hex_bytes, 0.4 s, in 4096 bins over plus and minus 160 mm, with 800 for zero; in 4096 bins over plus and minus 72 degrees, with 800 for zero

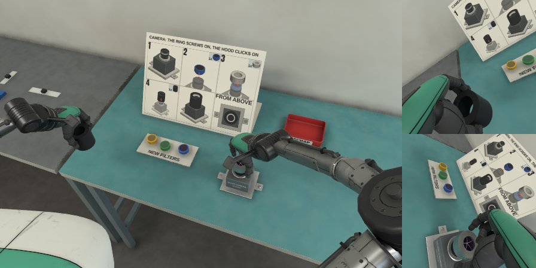R 69 732 500, 0 100 0, -42 0 91, 44, tips 16 6 125, 15 87 125, 6 44 74, -10 40 66, -21 39 59. L -393 664 569, 0 100 0, -18 0 -98, 49, tips 15 -13 124, 24 -78 125, 6 -76 125, -10 -43 56, -22 -42 51. Camera 1636, -5 77 64, 100 6 0

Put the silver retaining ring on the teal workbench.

7FE7F68078057FB8E98A3800800800800800800800800800800800800800800800801800800800800800A45800800800800800800800800800800800800800800800
